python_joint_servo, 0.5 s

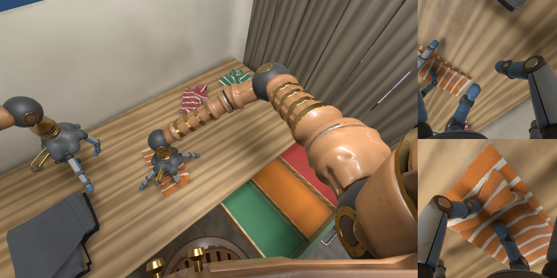R joints 14 73 -121 96 67 -63 74, 525 50 841, 0 0 -100, 95 31 0, 42, tips 0 -30 179, 147 0 157, 0 31 179, -146 0 158. L joints 65 95 -116 116 84 -60 -26, 581 342 1040, 4 -8 -100, -21 97 -8, 44, tips 0 32 179, 146 0 157, 0 -31 179, -146 0 157. Torso joints 506. Base. Head -15 57. Camera 105 -15 1737, 52 -14 -84, -26 -97 0
right.servo_j([0.252, 1.266, -2.113, 1.676, 1.162, -1.097, 1.291])
right.gripper.move(0.042)
right.move_thumb(0.000, -0.030, 0.179)
right.move_index(0.147, 0.000, 0.157)
right.move_middle(0.000, 0.031, 0.179)
right.move_ring(-0.146, 0.000, 0.158)
left.servo_j([1.127, 1.662, -2.023, 2.031, 1.463, -1.042, -0.459])
left.gripper.move(0.044)
left.move_thumb(0.000, 0.032, 0.179)
left.move_index(0.146, 0.000, 0.157)
left.move_middle(0.000, -0.031, 0.179)
left.move_ring(-0.146, 0.000, 0.157)
torso.move(0.506)
base.move(0.000, 0.000, 0.000)
head.move(-0.261, 0.995)

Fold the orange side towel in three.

right.servo_j([0.263, 1.262, -2.123, 1.705, 1.139, -1.101, 1.317])
right.gripper.move(0.079)
right.move_thumb(0.000, -0.050, 0.178)
right.move_index(0.146, 0.000, 0.157)
right.move_middle(0.000, 0.051, 0.178)
left.move_index(0.146, 0.000, 0.158)
left.move_middle(0.000, -0.032, 0.179)
